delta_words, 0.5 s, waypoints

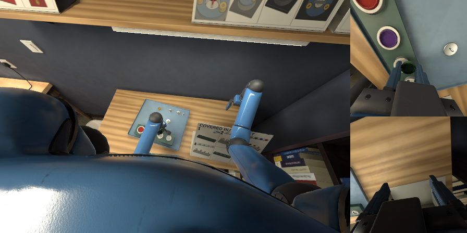R 403 680 396, 0 100 0, 97 0 -25, 94. L -108 816 289, 0 100 1, 75 0 66, 33. Base. Camera 892, 0 89 45, 100 0 0

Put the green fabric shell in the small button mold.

R right 0 L left 2 down 13 near 18 tipaway 0 close 6 B500500500
